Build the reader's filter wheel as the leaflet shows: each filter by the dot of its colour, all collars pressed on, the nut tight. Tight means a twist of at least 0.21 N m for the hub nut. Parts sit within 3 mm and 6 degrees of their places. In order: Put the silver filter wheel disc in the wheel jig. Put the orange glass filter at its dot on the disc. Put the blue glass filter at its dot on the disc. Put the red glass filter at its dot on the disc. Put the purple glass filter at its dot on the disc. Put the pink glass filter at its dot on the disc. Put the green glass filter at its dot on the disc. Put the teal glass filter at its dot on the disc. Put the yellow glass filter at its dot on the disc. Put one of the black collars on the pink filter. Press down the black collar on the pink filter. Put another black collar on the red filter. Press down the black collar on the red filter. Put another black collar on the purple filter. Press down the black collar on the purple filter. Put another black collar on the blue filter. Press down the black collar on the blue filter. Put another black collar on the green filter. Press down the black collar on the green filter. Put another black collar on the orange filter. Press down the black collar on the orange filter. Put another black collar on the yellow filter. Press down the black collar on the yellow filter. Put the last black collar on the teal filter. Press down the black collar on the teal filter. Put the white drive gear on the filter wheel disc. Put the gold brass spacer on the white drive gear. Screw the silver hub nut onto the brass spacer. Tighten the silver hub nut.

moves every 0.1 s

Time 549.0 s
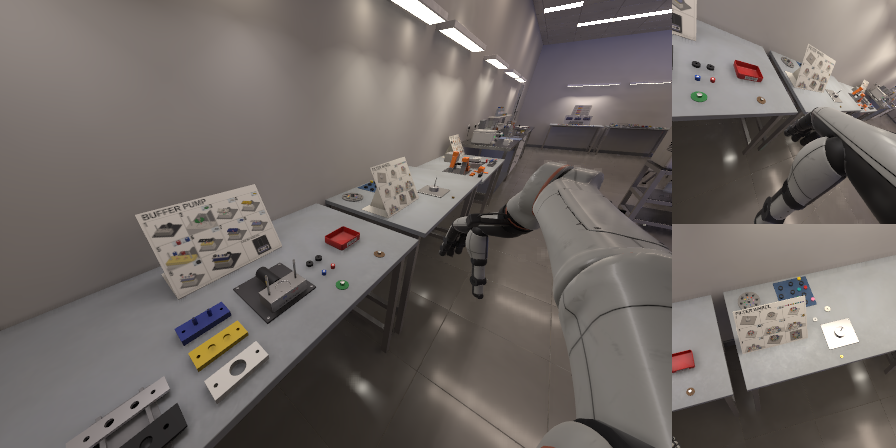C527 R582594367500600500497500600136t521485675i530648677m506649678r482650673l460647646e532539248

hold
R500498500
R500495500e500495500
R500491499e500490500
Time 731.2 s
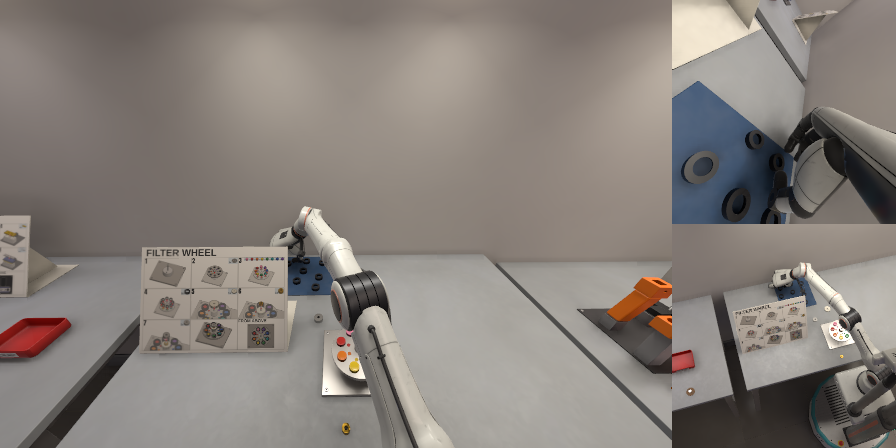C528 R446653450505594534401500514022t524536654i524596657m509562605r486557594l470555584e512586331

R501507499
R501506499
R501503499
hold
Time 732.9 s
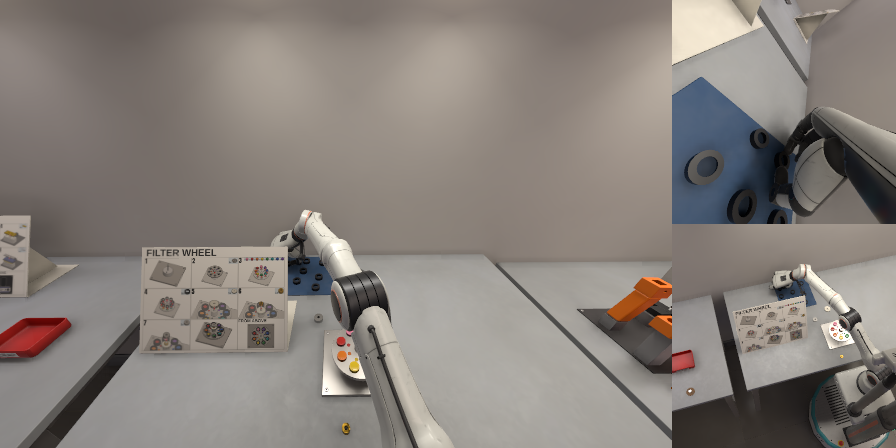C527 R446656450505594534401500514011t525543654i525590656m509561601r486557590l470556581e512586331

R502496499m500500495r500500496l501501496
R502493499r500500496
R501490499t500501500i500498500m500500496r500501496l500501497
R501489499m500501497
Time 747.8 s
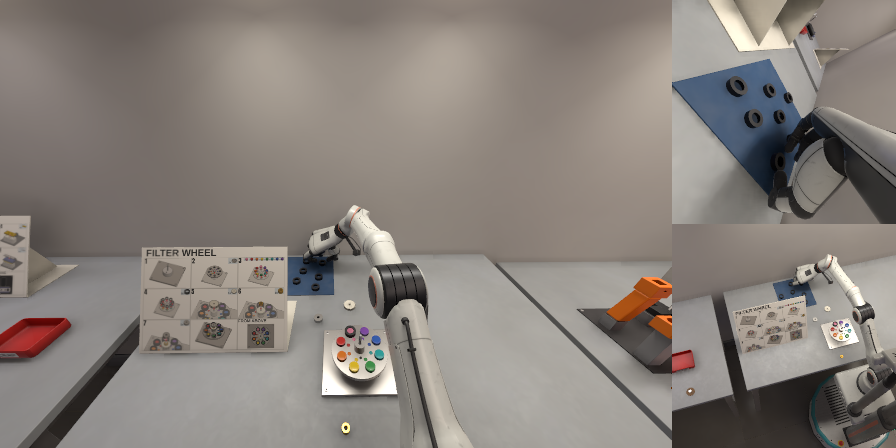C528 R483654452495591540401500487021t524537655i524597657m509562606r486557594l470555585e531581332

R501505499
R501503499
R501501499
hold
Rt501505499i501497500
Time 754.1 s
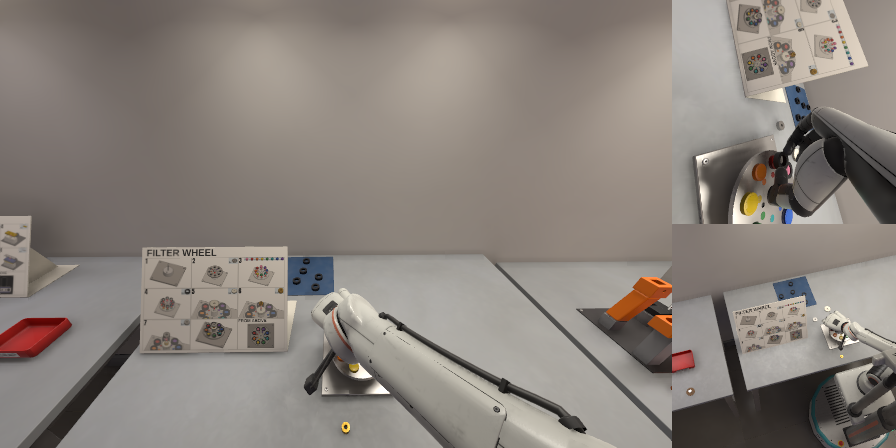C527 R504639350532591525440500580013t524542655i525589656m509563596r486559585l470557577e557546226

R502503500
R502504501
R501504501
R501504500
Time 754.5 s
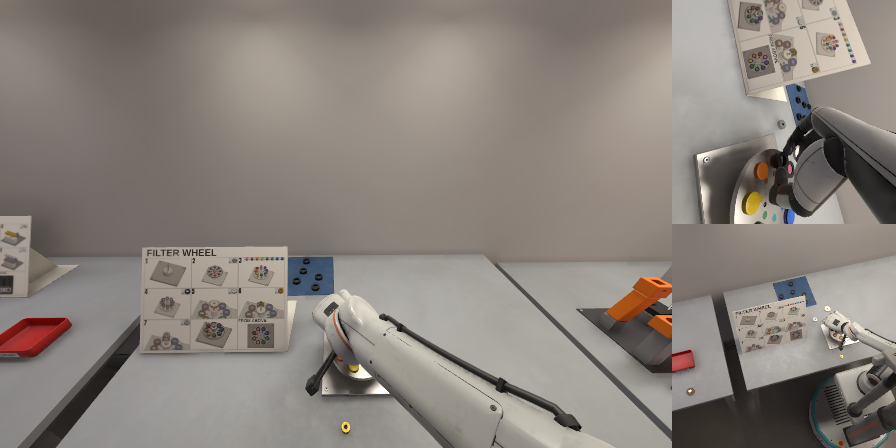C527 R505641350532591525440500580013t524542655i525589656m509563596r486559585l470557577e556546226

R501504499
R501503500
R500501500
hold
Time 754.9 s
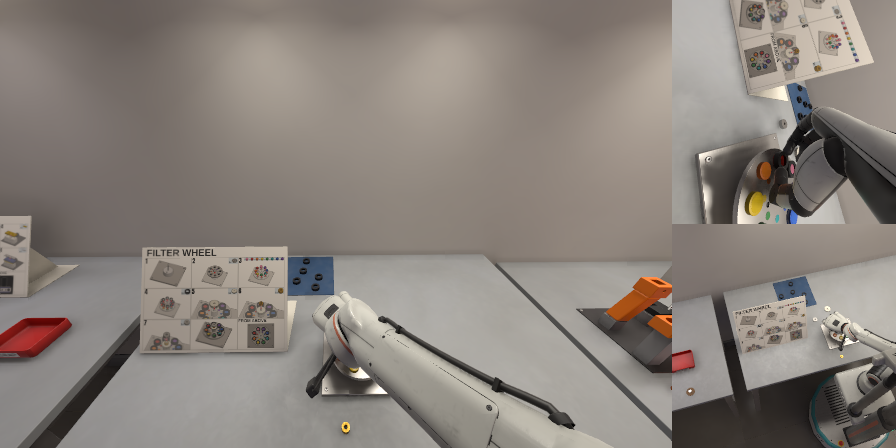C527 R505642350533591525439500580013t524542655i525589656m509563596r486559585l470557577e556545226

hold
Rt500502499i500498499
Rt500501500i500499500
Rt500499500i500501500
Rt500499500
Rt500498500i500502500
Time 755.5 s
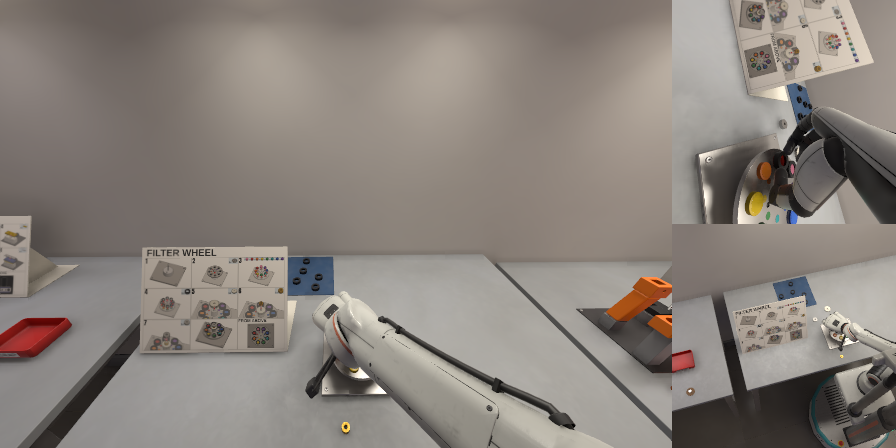C527 R505642350532591525440500580015t524540655i525591656m509563596r486559585l470557577e556545226

Rt500497500i500503500
hold
Rt500499500m500500503r500499503l500499502
Rt500501500m500499506r500498504l501498503
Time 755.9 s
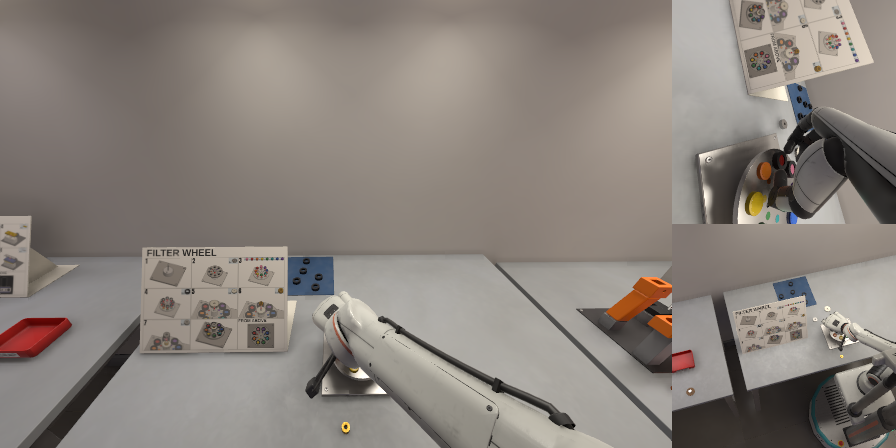C527 R505642350532591525440500580019t524538655i525593656m509563597r486558586l470557578e556545226

Rm500499507r500499506l500499505
R501499500m500500505r500500503l500501504
Rm500500503r500500503l500500503
Rm500500502r500500503l501500502
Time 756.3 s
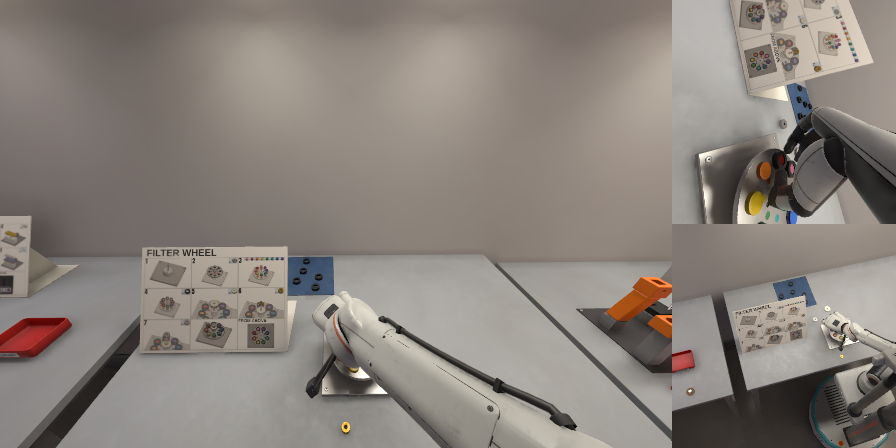C527 R505642350532591525439500580017t524539655i525593657m509562604r486557591l469556583e556545226

hold
hold
R501496500496500505500
R501493500493500509500
R501492501492500511500t500505499i500496500
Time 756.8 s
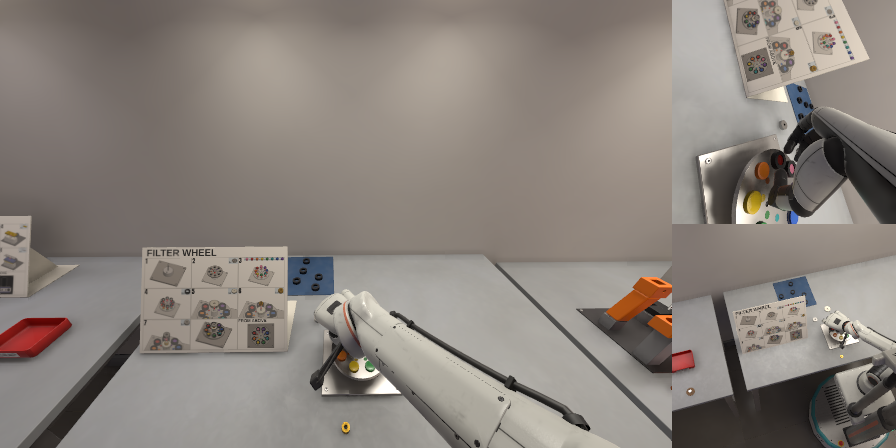C527 R505641350526594520439500580017t524539655i525594657m509562605r486557594l470555584e554546225

R501494501491501512500i500495500
R501496502490501513500i500495500
R501498501490500514500t500502500i500495500
R501499501490500514500i500495500
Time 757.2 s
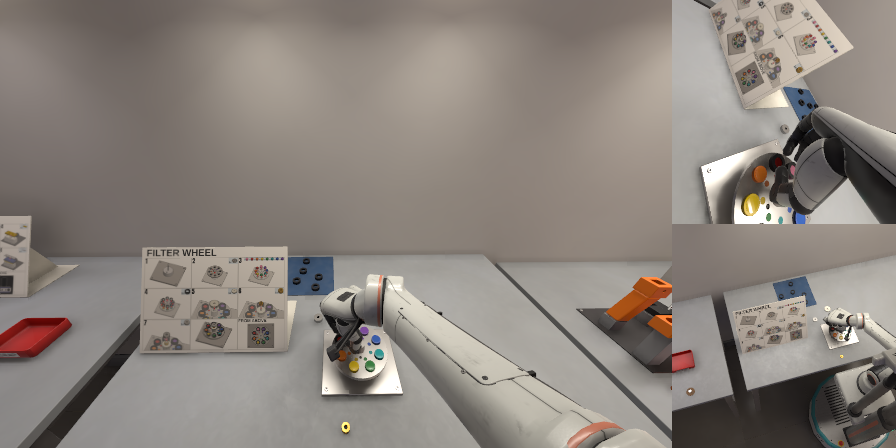C527 R504639349508599506440500580010t524544654i525588657m509562605r486557594l470555584e546544226

R501500501494500509500t500502500i501495500
R501501501498500503500t500503500i501495500
Rt500504500i501495500
R501502500t500504500i500495500
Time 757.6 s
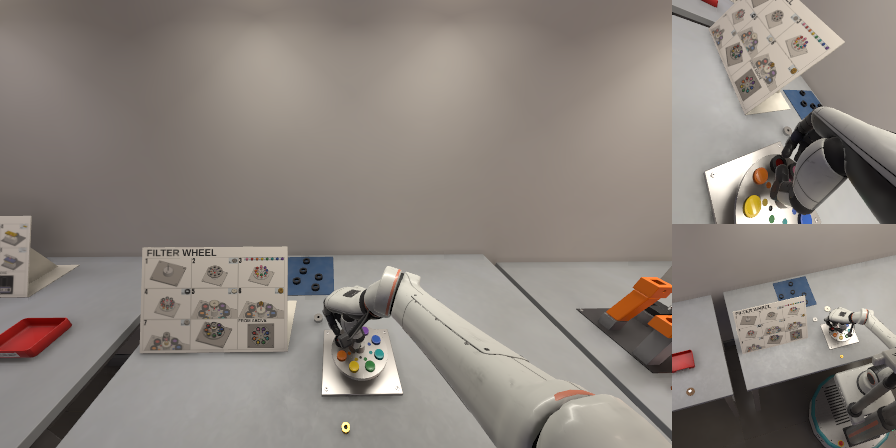C527 R504639349500600500439500580004t524547654i526582657m509562605r486557594l470555584e543543229

R500503500t500504500i500495500
R500504500t500504500i500495500
R501506500t500504500i501494500
R501509500t500504500
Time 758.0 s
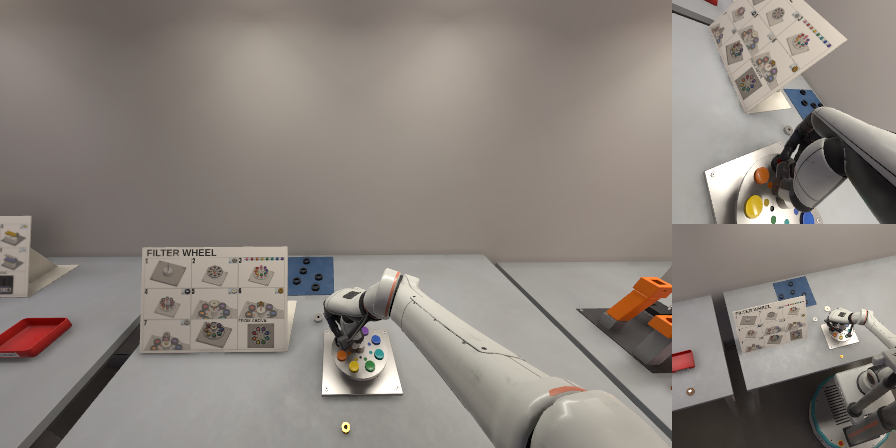C527 R503641350500600500439500580000t524552655i526576657m509561605r486557594l470555584e543542230

R501513499t500504500
R501515498t500504500
R501516497
R502516497t500503501
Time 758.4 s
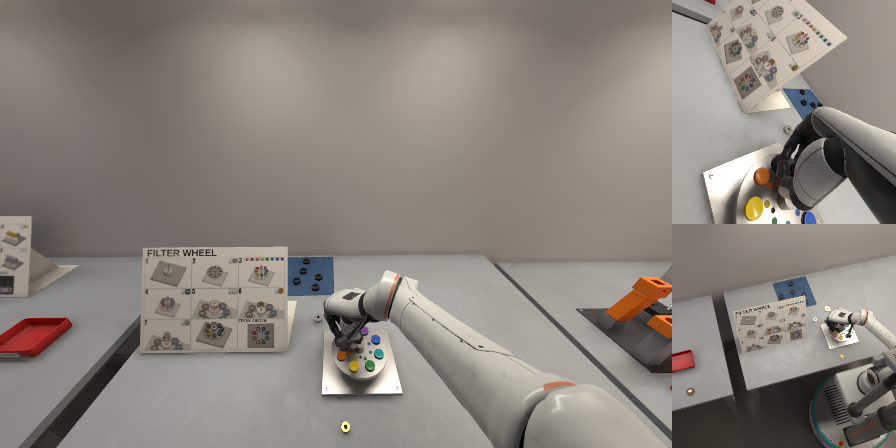C527 R503642350500600501440499580000t525555653i527574655m509562605r486557594l470555584e543542231

hold
Rt499503501
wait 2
R501509497t499498501
R501503497t500503499i500497499m500500499r500500499l500500499
R501497497t500508496i501492496m500500496r500500496l500500496
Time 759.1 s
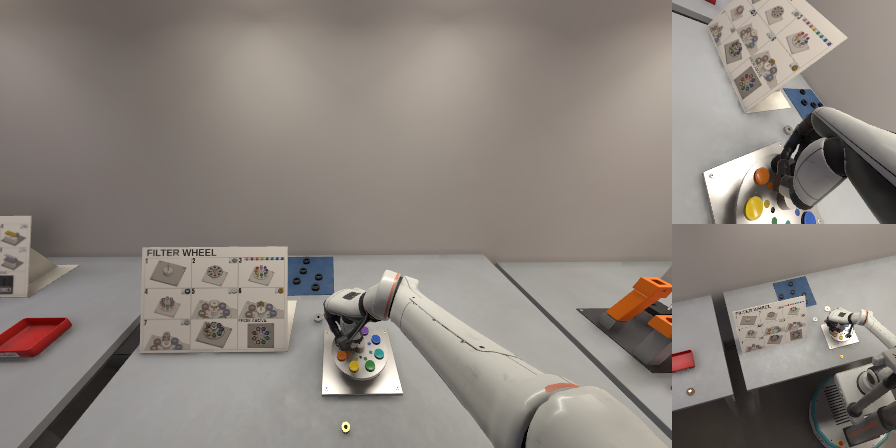C527 R503642350500600500440500580000t525556654i527574656m509562605r486557593l470555584e543542230

R501493499t501511494i502490494m500500497r500500497l501500497
R499490507501498499500t501504497i501498497
R495492515501496499500t500490501i498513501m499500502r500500502l500500502
R491495526502493498500t499482501i497518501m499500503r500500503
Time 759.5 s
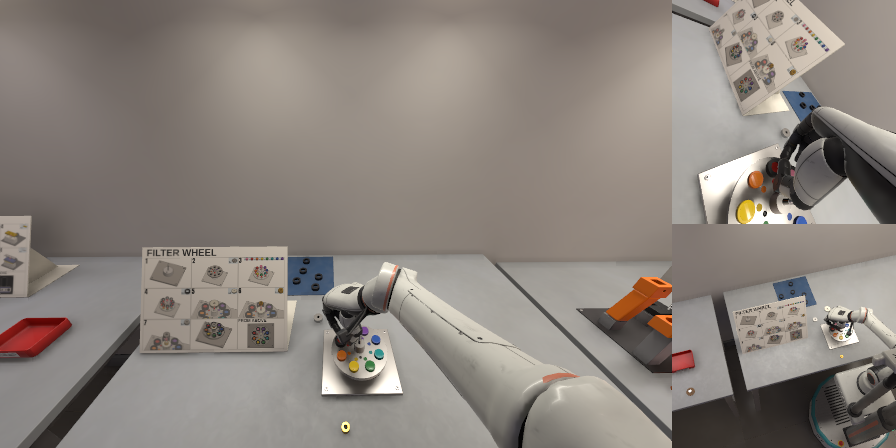C527 R502639353501600501437500578000t525556653i527575654m509562602r486557591l470555582e542542232

R489497537503490496500i497519502l500500503
R488500545504488495500t499488501i498513501m500500502
R488502551506486496500
R489503553507486497500
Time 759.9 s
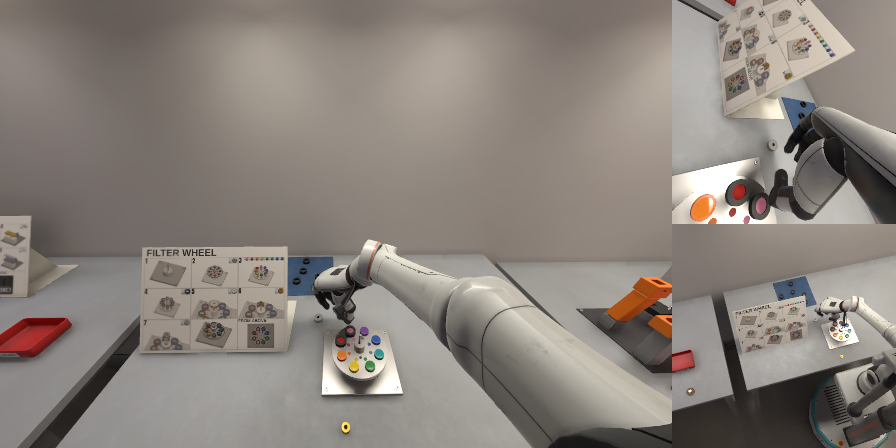C527 R498638369507600506426501567018t524539654i524595656m509562605r486557593l470555584e539538254

R490504552507486497500
R490505552507486497500
R490507552507487497500
R489508553508486498500
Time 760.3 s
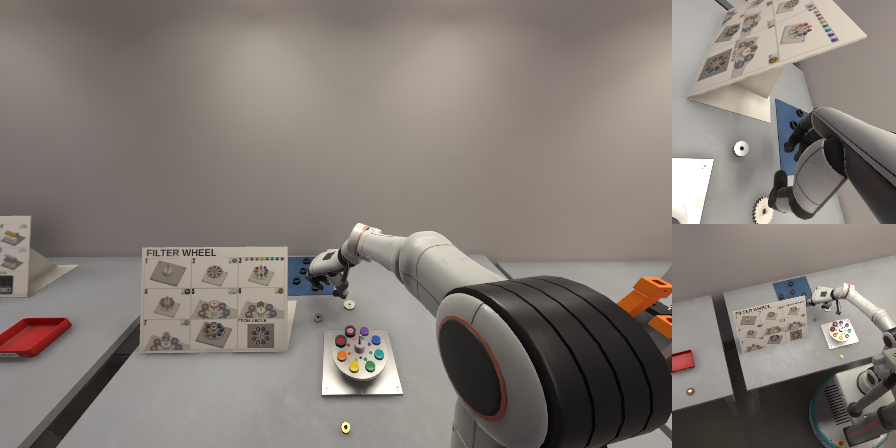C527 R493641395511598517412502548021t523537655i524596656m509562606r486557593l470555584e535540278

R488508552509486498500
R487508551509486499500
R486508551508486499500
R484508550508486499500
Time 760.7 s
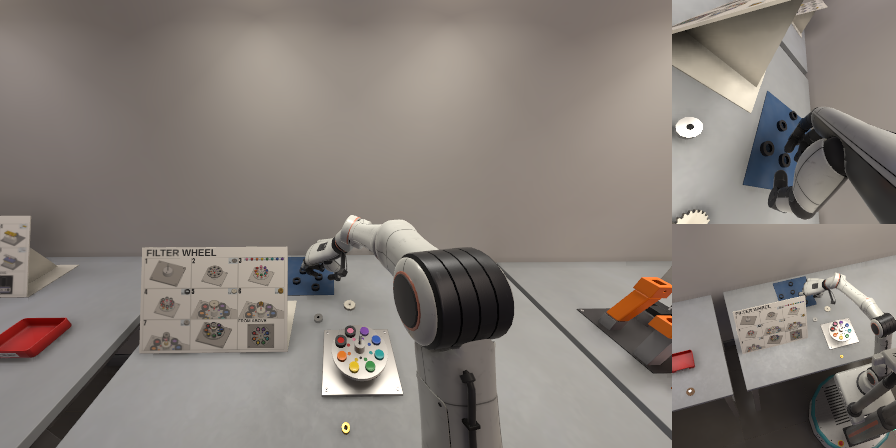C527 R486645419510595529404501528020t523537655i524596656m509562606r486557593l470555584e531549299

R481508549509486500500
R478507546509487500500
R476506545509487500500
R473505541508487501500
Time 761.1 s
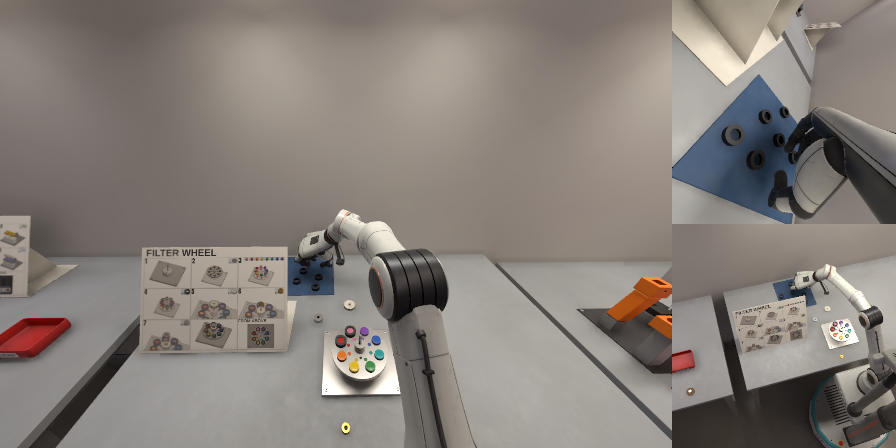C527 R476649440504591540400501507020t523537655i524596656m509562606r486557593l470555584e527563318

R474504535507489502500
R480502525506492502500
R487500516505495501500
R494498507
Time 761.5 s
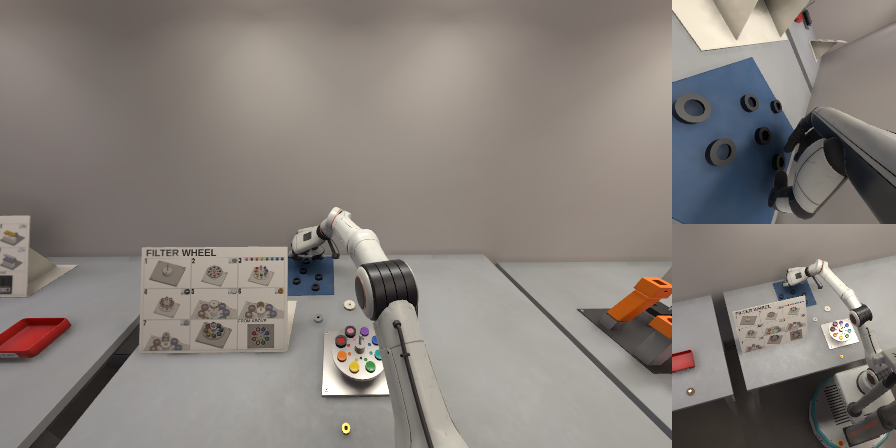C528 R467651452498588547400501494020t524537655i524596656m509562606r486557593l470555584e524577328

R499498501502499501500
hold
hold
hold
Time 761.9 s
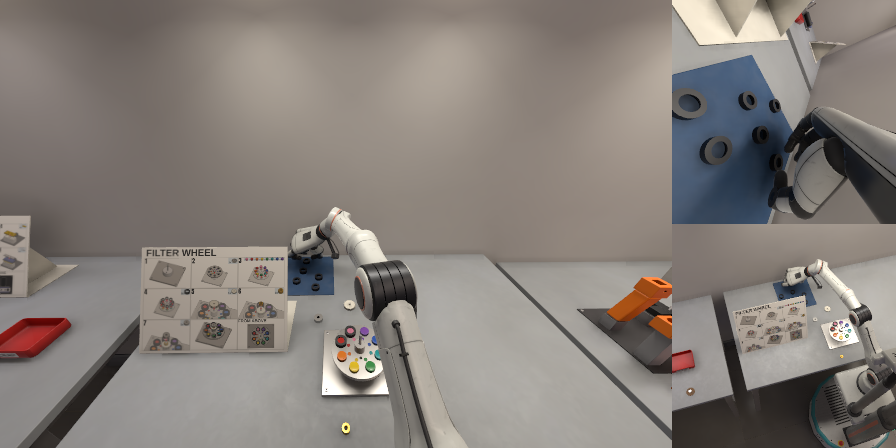C527 R466651453497588548400500493020t523537655i524596656m509562606r486557593l470555584e524577329

hold
hold
hold
R501498499
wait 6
R499500502
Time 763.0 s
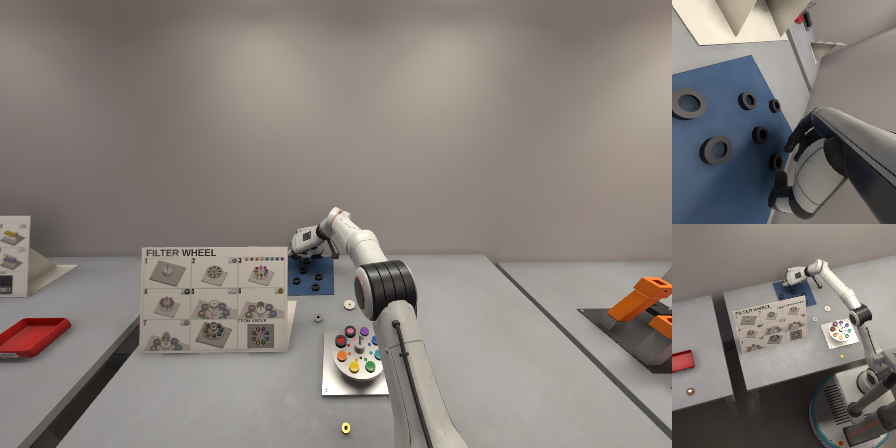C527 R466650453497588548400500493020t523537655i524596656m509562606r486557593l470555584e524577328

R497500505
R498502504
R500502501
R501505500
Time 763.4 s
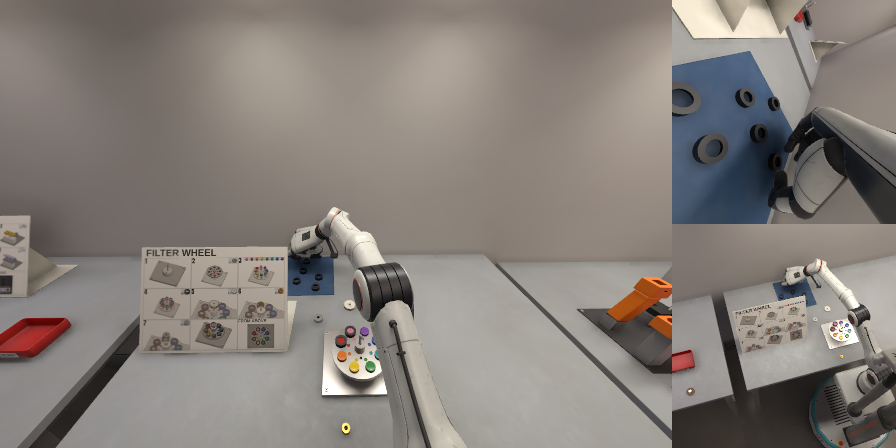C528 R465652454497588548400500493020t523537655i524596656m509562606r486557593l470555584e523580330

R501507499
R501507499
R501504499
R501503499
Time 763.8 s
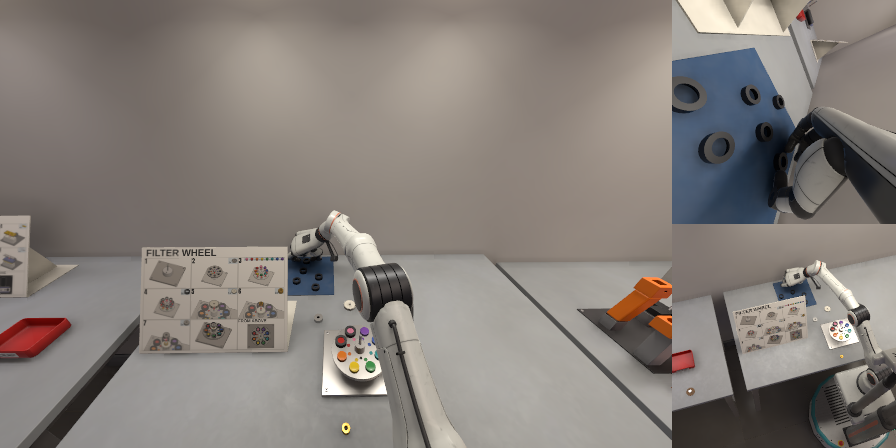C528 R465655454497588548400500493020t523537655i524596656m509562606r486557593l470555584e523580331

hold
R501501499
Rt501505500i500498500
Rt501507500i501496500
hold
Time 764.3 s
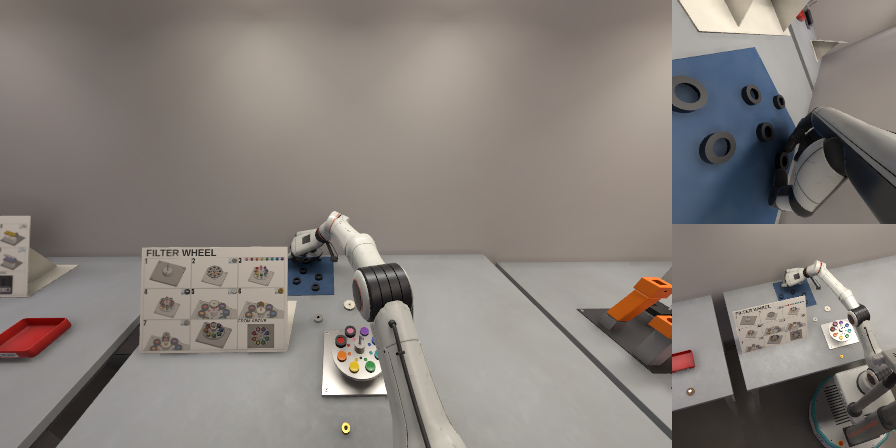C527 R465655455497588548400500493017t524540655i524595656m509562606r486557593l470555584e523580331

Rt500503500i500495500
Rt500497500i500500501
Rt500498499i500498499m500500499l500500499
R502501499t500500499i500497499m500500495r500500496l500500496
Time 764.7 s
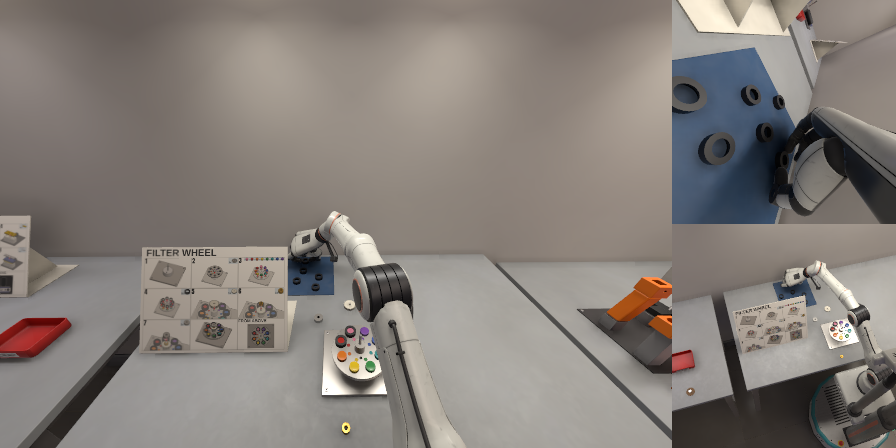C527 R465655455496588548400500493015t524541655i524594656m509562605r486557593l470555584e523580331

R502499499t500503499i500496499l501500496
R502496499m500500495r500500496l501501496
R502493499i500497500m500500495r500500496l501501496
R501490499t500501500i500498500r500500496
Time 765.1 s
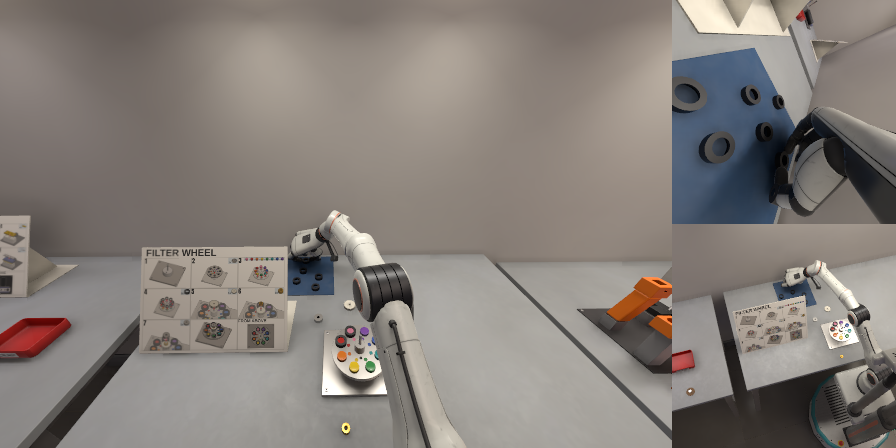C528 R465654454497588548400500493013t524542654i524592656m509562599r486557588l470556579e523580330

R500489499m500500496r499501497l500501497
R500491499m500501498r499502498l500501499
R501495499t500502499m500501500
Rr500501500l500500501
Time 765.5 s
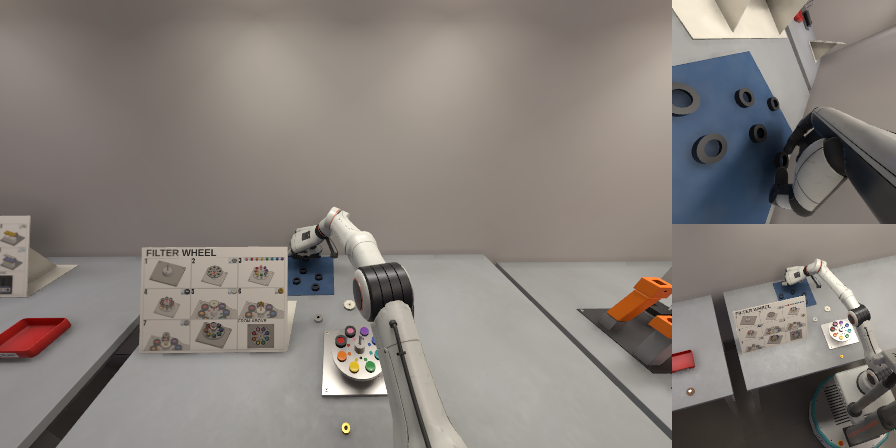C527 R465651454497588548400500493014t524542654i524592656m509562595r486558585l470557577e523579330

hold
hold
R504497493500502500500
R508496486500505500500
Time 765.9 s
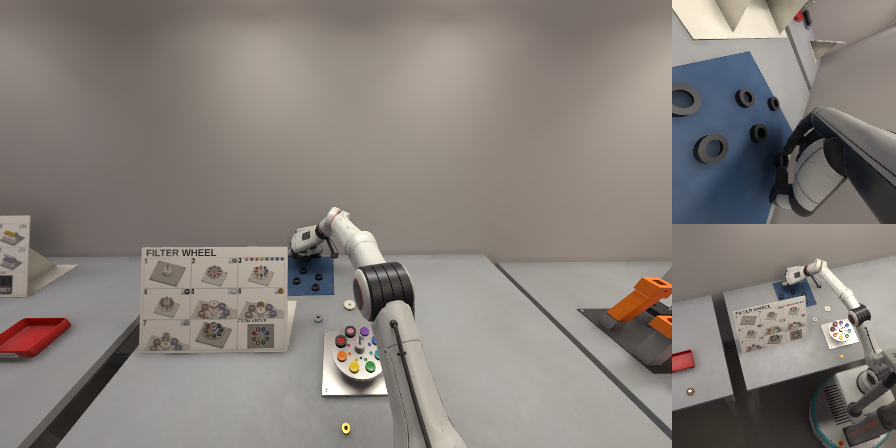C528 R466651453497588548400500494014t524542654i524592656m509563596r486558585l469557578e523578329

R512492476500509500500
R517491468500512500500
R521489461500515500500t501502500i501497499
R524489456500517500500t501503500m500500499r500501499l501500499
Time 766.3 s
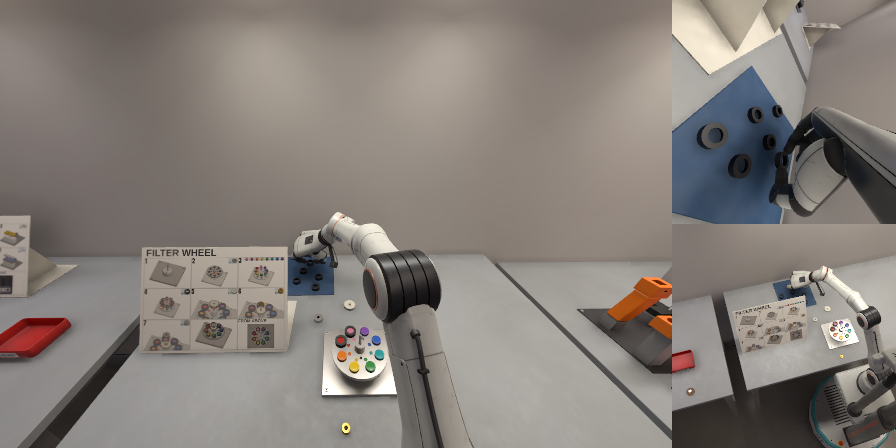C528 R472648443504588548400499509014t524542654i524592656m509563596r486558585l469557578e526560313

R524489454499517499500i501496499m500500498r500501498
R525489454499517499500t500504499m500500497r500501497l501501498
R525488455499518499500m500500497l500501498
R525488454499518499500r499501498l500501498
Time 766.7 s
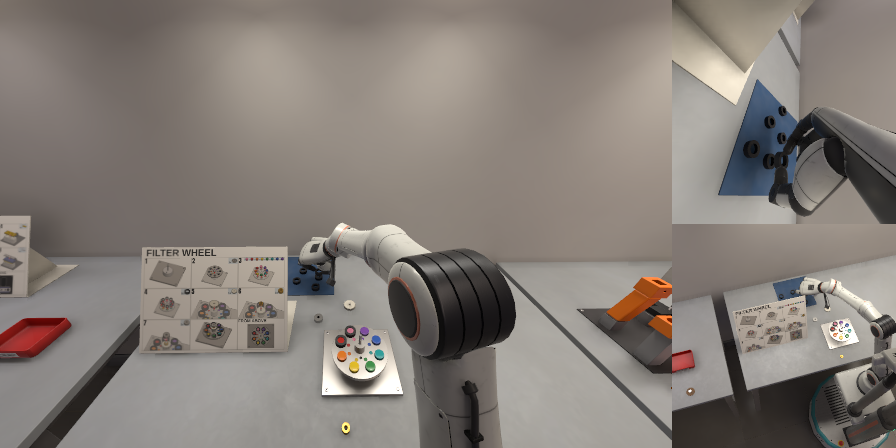C527 R483644423516587546407499535013t525542655i525591656m509563594r486559583l470558576e530545290

R522489459499516499500
R520490464499515499500
R518491468499513499500
R518492468499513499500
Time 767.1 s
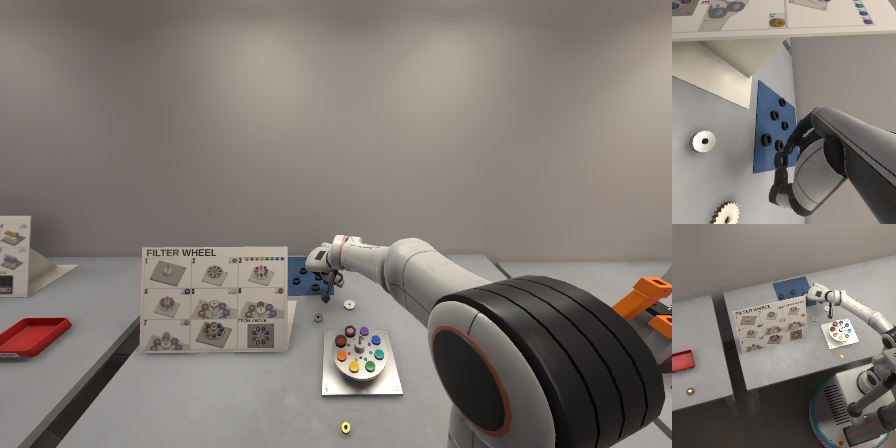C527 R494639404527588540419498559013t524542655i525591656m509563592r485560582l469559574e534539272

R519492468498513498500
R519491469498513498500
R520490466499514499500
R523490463499516499500
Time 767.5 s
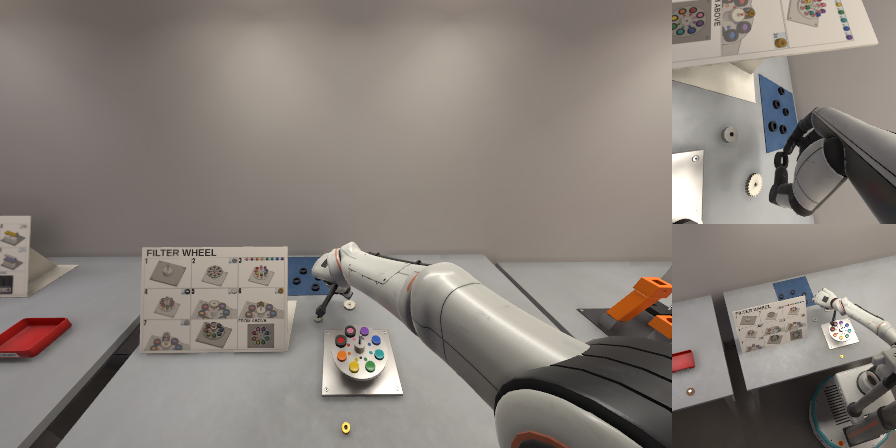C527 R503635389534588533432498574013t524542655i525591656m509563592r485560582l469559574e539538256

R525491460499518498500
R526491458499519498500
R526493458499519499500
R526497459499518499500
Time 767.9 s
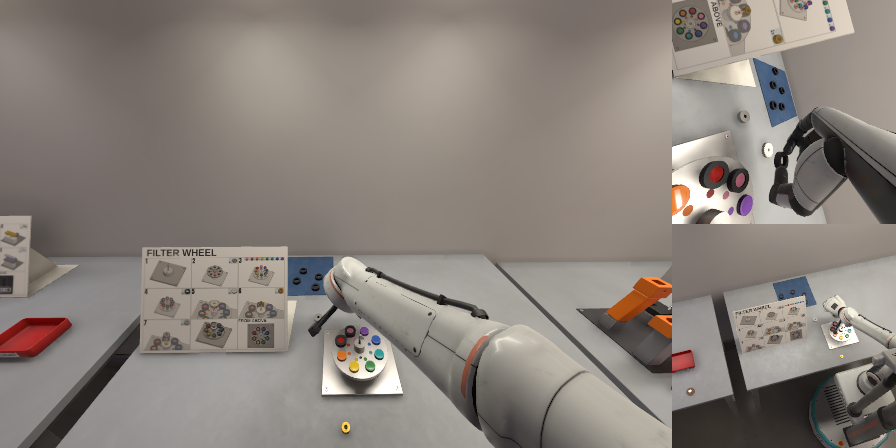C527 R514632371541588523454498589013t524542655i525591656m509563592r485560582l469559574e547540239

R522504465498516498500
R518511472498513498500
R512515484498509498500
R506514493
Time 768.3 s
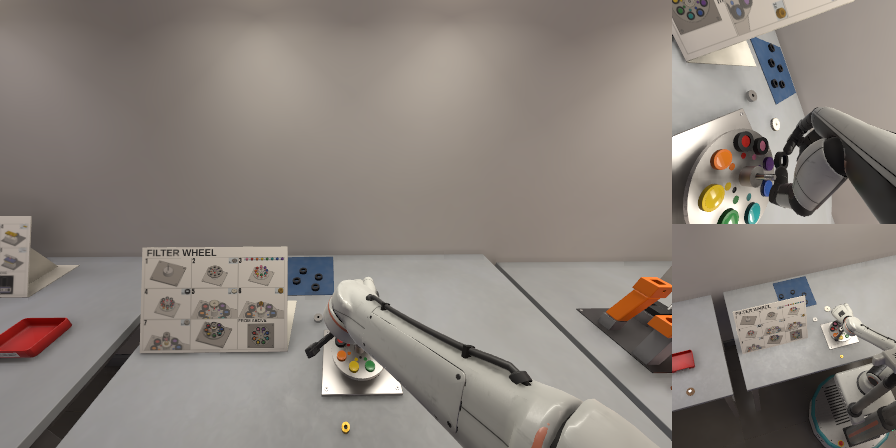C527 R521637358545588515471499596013t524542655i525591656m509563592r485560582l469559574e552543231

R502509499
Rm500501499r500500499
Rt501502499i500498499m500500501r500500501l501499501
Rm500500502r500499502l501499502
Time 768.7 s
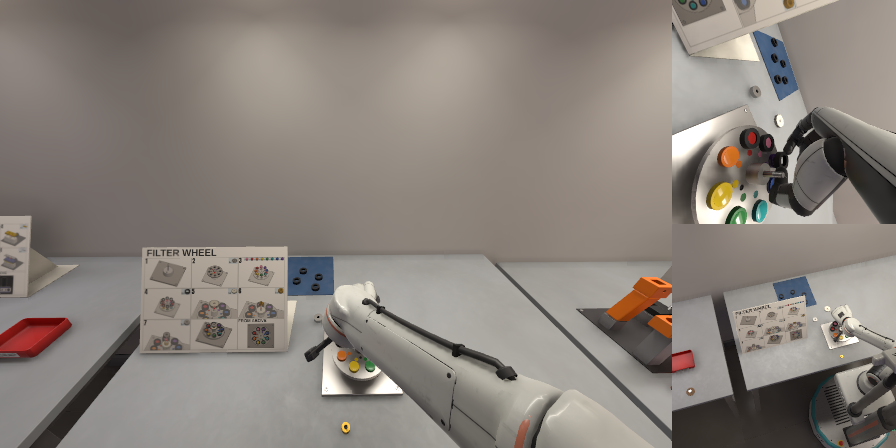C527 R522639357546588513472500596013t524542655i525591656m509563592r485560582l469559574e551542233

Rt500502499m500499503r500499503
Rm500500503l501499502
hold
hold
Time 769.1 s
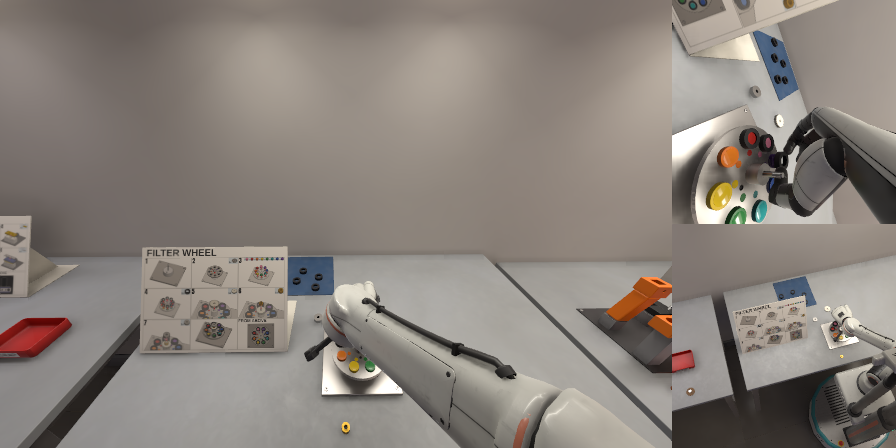C527 R522639357546588513472500596014t525542654i525591656m509563596r486559585l470557577e551542233

hold
R500501500
hold
R501500500
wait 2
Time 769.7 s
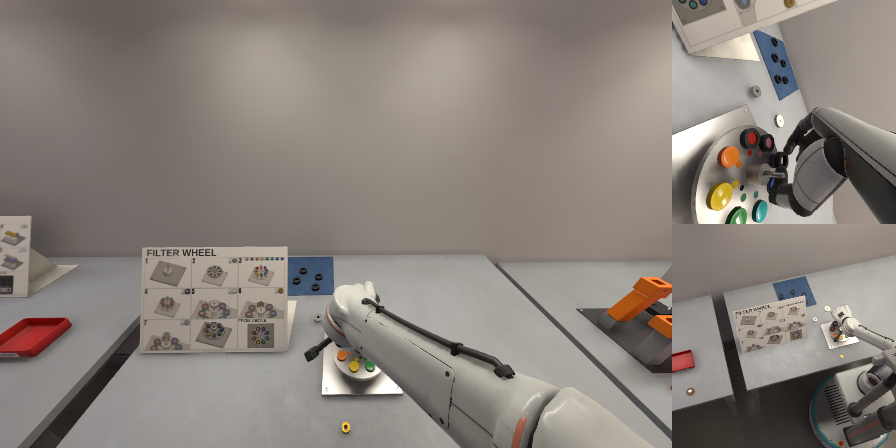C527 R522639357546588513472500596014t525542654i525591656m509563596r486559585l470557577e551542233

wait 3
R500501500
R501503500
R501504500
R501503500
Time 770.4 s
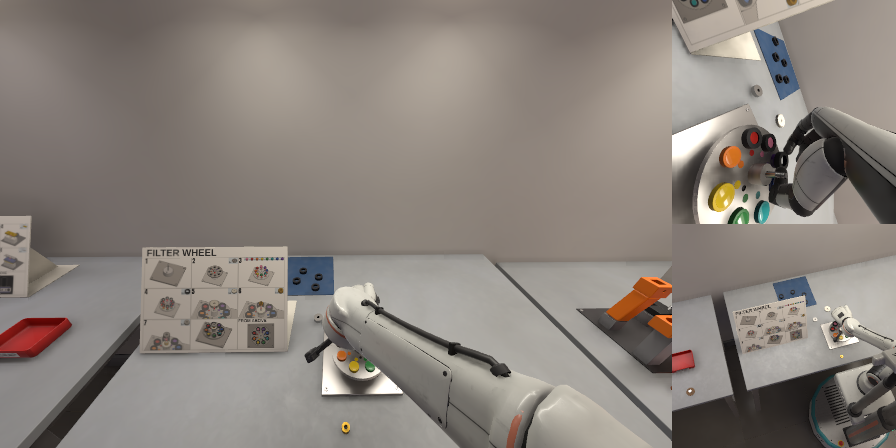C527 R522640357546588513472500596014t525542654i525591656m509563596r486559585l470557577e551542234

R501504500
R501504500
hold
hold
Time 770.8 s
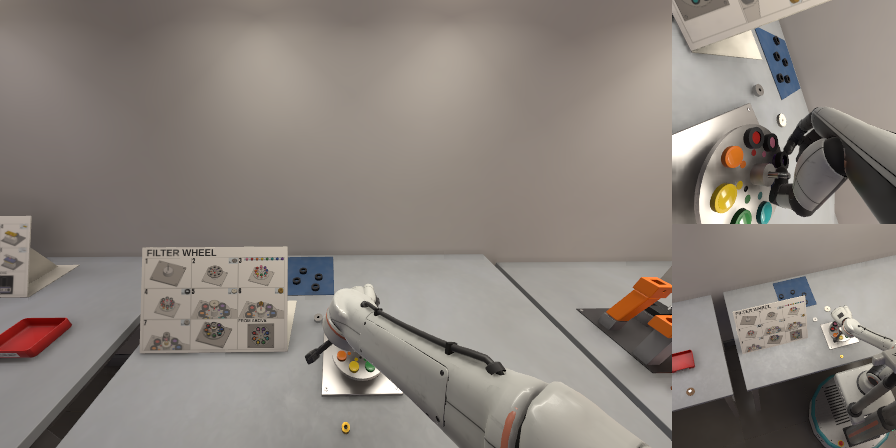C527 R522642357546588513472500596014t524542654i525592656m509563596r486559585l470557577e551542234

hold
R500501500t500501500i500499500
Rt500499500i500499500
Ri500501500
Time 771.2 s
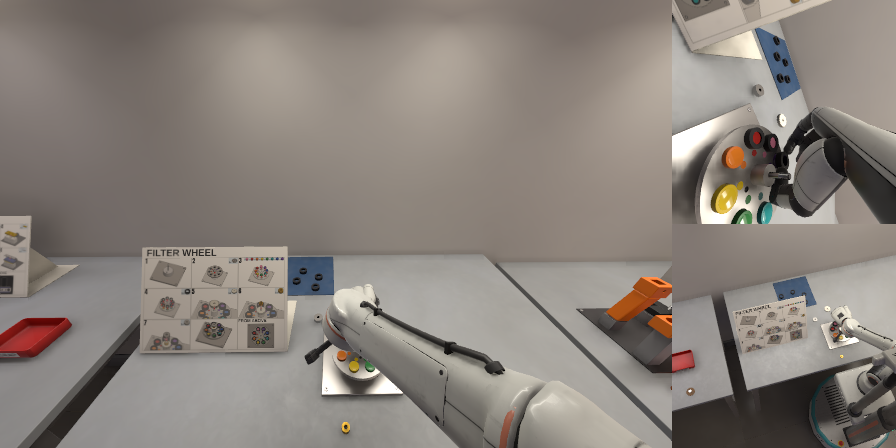C527 R522642357546588513472500596015t524542654i524592657m509563596r486559585l470557577e551542234

Rt500498500i500502500
hold
hold
Rm500500502r500499502l500499502
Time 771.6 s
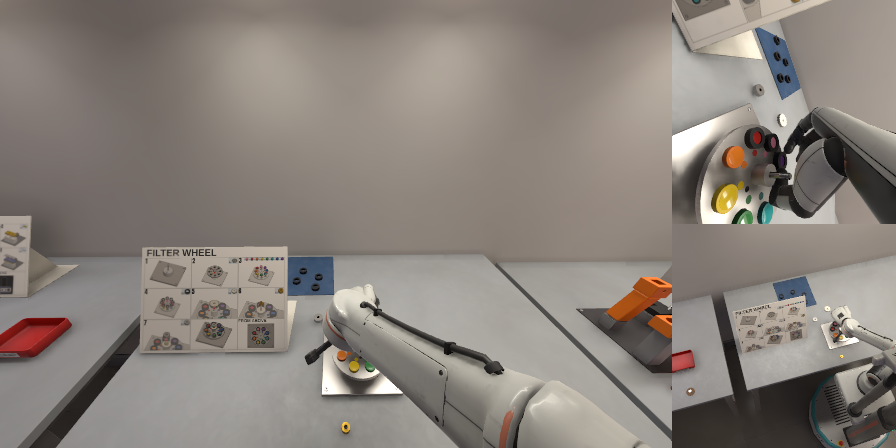C527 R522642357546588513472500596017t524540654i524594657m509563596r486559585l470557577e551542234

R501499500m500499506r500498504
Rm500499507r500499506l500500502
Rm500499506r500500506l501500502
R500499500m500500504r500500503l501500502
